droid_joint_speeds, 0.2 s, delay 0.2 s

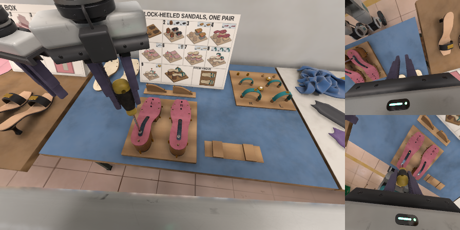R joints 127 -7 -98 82 -52 85 63, 338 116 241, 0 0 -100, 37 -93 0, 32. L joints 117 70 -103 108 102 -99 23, 410 360 180, 0 0 -100, 26 97 0, 19. Torso joints 360. Head 3 55. Camera 142 4 468, 57 3 -82, 5 -100 0

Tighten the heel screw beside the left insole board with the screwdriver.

[0.01, 0.00, 0.01, -0.02, 0.01, 0.03, -0.01, 1.00, 0.00, 0.00, 0.00, 0.00, 0.00, 0.00, 0.00, 0.85, 0.000, 0.00, 0.00]
